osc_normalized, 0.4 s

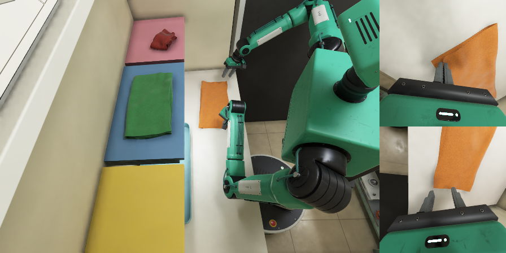R 476 -449 75, 31 24 -92, 65 65 39, 44. L 393 -133 20, 22 -8 -97, 91 -34 24, 2. Base. Camera 298 466 1027, 24 -44 -86, -93 -36 -8

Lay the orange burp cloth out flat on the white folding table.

[0.000, 0.000, 0.000, 0.000, 0.000, 0.000, 0.20, 0.015, -0.005, 0.036, -0.097, -0.181, -0.014, 1.00, 0.000, 0.000, 0.000]
